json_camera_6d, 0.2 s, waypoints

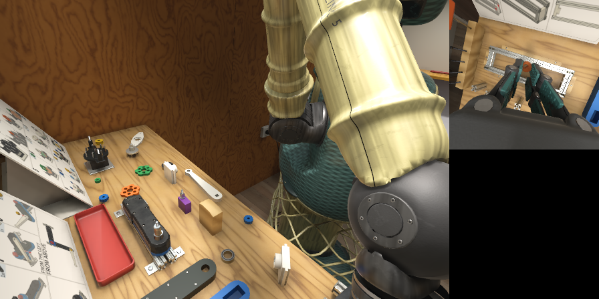R 119 278 199, -10 99 9, -64 -13 75, 17. Base. Camera 485, 4 -87 -49
{"arm": {"position": [0.119, 0.278, 0.199], "rotation": [-0.759, -0.020, -0.651, -0.643, -0.130, 0.755], "gripper": 0.017}, "base": [0.000, 0.000, 0.000]}

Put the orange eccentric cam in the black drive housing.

{"arm": {"position": [0.120, 0.277, 0.199], "rotation": [-0.759, -0.022, -0.651, -0.643, -0.130, 0.755], "gripper": 0.000}, "base": [0.000, 0.000, -0.129]}
